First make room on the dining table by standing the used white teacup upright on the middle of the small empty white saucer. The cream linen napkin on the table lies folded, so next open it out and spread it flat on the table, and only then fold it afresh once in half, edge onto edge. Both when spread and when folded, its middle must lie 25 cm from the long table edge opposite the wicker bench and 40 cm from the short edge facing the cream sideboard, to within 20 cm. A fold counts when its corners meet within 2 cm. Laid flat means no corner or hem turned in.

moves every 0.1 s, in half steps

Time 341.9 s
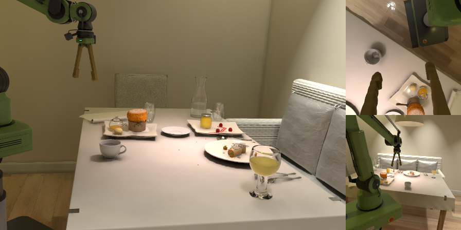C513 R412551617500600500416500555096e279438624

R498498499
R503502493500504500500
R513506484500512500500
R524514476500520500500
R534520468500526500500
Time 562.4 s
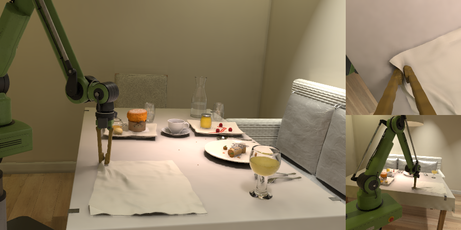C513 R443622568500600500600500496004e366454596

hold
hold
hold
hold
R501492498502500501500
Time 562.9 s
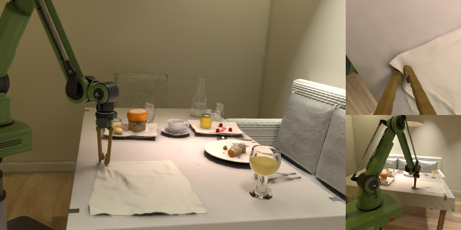C513 R443622568500600500600500496003e366454596

R503484497502500504500
R504476498502500507500
R507472498501500508500
R510468498502500510500
R509468495502500510500
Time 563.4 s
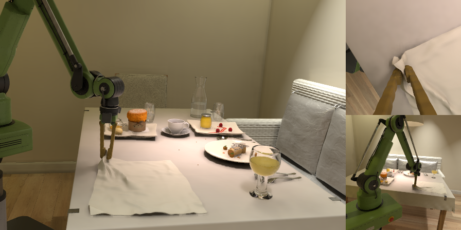C513 R444616567494600501600506496000e364453597

R509470495504500511500
R509470495504500511500
R512472492504500514500
R512474492503500513500
R511478493502500510500
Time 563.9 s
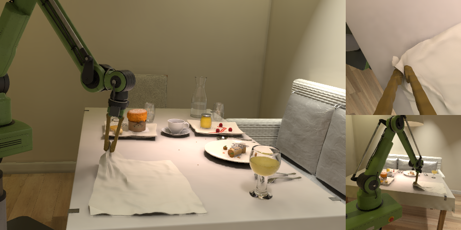C513 R447608566483598505598517497001e365453597

R505482497502500507500
R503492497
hold
hold
hold
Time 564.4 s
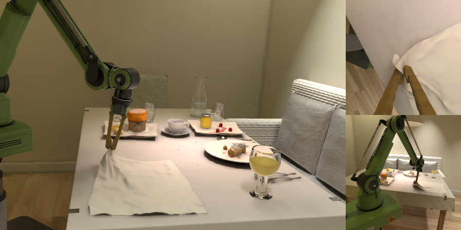C513 R448606566480598505598520497004e366454597

hold
hold
hold
hold
hold
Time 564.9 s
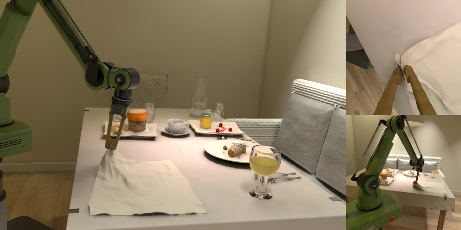C513 R448606566480598505598520497001e366454597

hold
hold
hold
hold
hold
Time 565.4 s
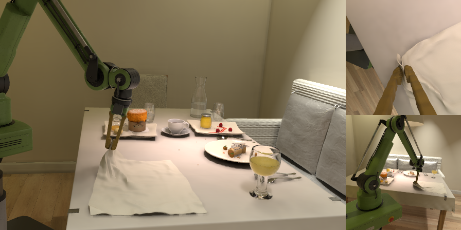C513 R448606566480598505598520497000e366454597

hold
hold
hold
hold
hold
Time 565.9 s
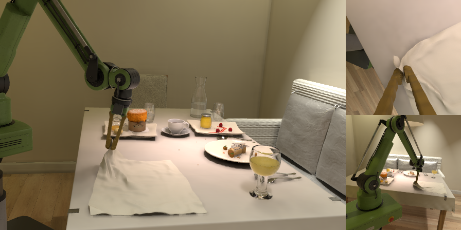C513 R448606566480598505598520497005e366454597

R498498499500500500495
hold
hold
hold
hold
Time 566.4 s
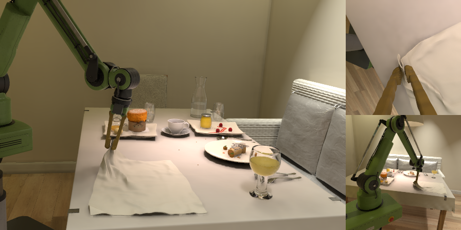C513 R448606566480598505598520497000e366454597

hold
hold
hold
hold
hold
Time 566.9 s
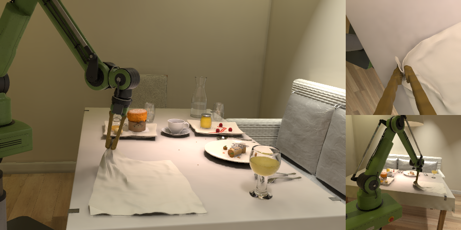C513 R448606566480598505598520497001e366454597

hold
hold
hold
hold
R497506500500500497500
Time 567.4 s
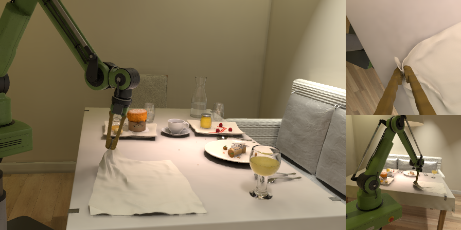C513 R448606566480598505598520497006e366454597

R494512501499500494500
R489520504498502493500
R483526505498502490500
R482528506496502489500
R479526506498502490500
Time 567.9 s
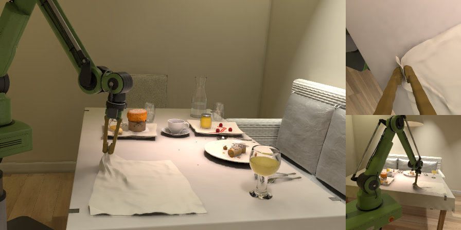C513 R445612567487599503599513495004e365453597

R481524508498502490500
R504492495500500503500
hold
hold
hold
